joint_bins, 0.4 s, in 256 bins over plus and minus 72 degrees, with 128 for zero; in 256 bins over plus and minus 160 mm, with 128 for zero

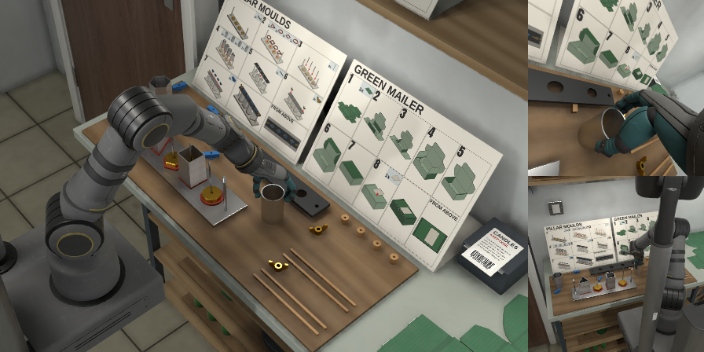R joints 31 27 35 117 -81 40 109, 501 -59 81, 0 0 -100, 71 -71 0, 53, tips 13 6 105, 20 71 105, 5 71 105. Torso joints 578. Base. Camera -308 -939 1349, 47 53 -71, 75 -66 1

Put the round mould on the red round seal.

128 128 128 128 128 128 128 102 128 136 128 127 125 128 128 124 128 128 128 128 128
